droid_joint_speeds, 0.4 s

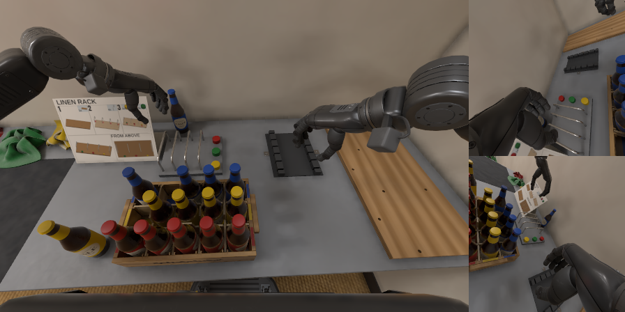R joints 91 71 -75 135 87 -64 23, 348 -178 1102, 3 3 -100, 71 70 4, 43, tips 15 18 125, 21 76 125, 3 76 125, -13 76 121, -27 79 109. L joints 84 62 -71 107 92 -64 -1, 477 225 1099, 3 -4 -100, -71 70 -5, 41, tips 15 -19 124, 21 -74 125, 3 -75 125, -13 -75 122, -28 -77 109. Torso joints 346. Base. Head 0 52. Camera 71 0 1431, 61 0 -79, 0 -100 0

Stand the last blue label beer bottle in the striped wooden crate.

[-0.01, 0.00, 0.00, 0.00, -0.01, 0.00, 0.00, 0.55, 0.000, 0.000, 0.000, 0.000, 0.000, 0.000, 0.000, 0.000, 0.000, 0.000, 0.000, 0.000, 0.000, 0.000, 0.000, 0.04, -0.44, -0.07, -0.68, -0.43, 0.02, 0.39, 0.57, 0.000, 0.000, 0.000, 0.000, -0.003, 0.000, 0.002, -0.001, 0.000, 0.000, 0.000, 0.000, 0.000, -0.002, 0.000, 0.002, 0.000, 0.000, 0.000, 0.00, 0.00]
